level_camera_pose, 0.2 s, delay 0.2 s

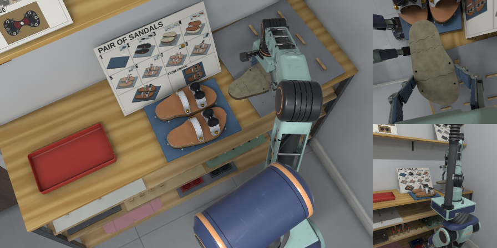R 206 1284 728, 1 100 1, -48 0 88, 109. Base. Camera 1428, -5 92 40, 100 5 0
R551821432501600501452500588109 B500500500

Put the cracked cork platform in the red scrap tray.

R534821424500600500453500588101
